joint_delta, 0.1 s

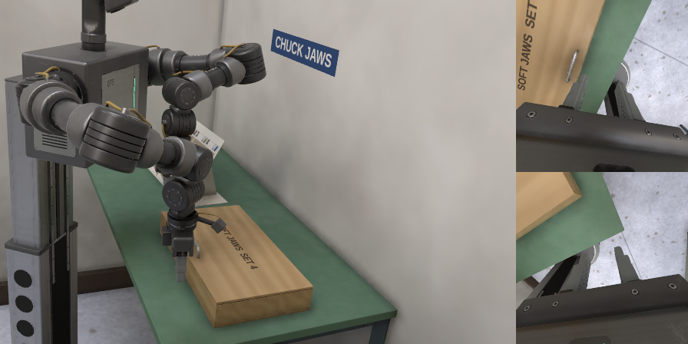R joints 98 42 -118 122 -65 -6 -36, 431 -272 202, 1 5 -100, 40 -92 -4, 40. L joints 104 -8 -101 126 -69 -5 1, 326 -40 275, 9 -12 -99, -67 -74 3, 45. Torso joints 922. Base. Camera 780 -1303 880, -17 92 -35, 97 23 12

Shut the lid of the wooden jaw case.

L504501508498501511501500 B500500500
